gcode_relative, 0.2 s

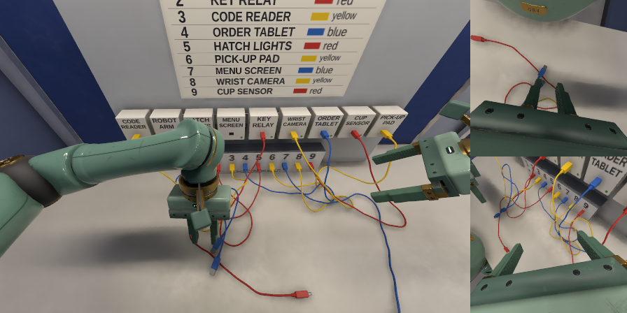R 392 -323 212, 35 54 -77, 83 -56 0, 108. L 324 53 116, -32 3 -95, 8 100 0, 29. Base. Head -3 44. Camera 171 -4 500, 72 -4 -70, -5 -100 0

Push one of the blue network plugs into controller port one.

T2 G91 G1 X-1.2 Y-10.8 Z-15.2 A0.1 B-0.5 C-7.8 S29.1
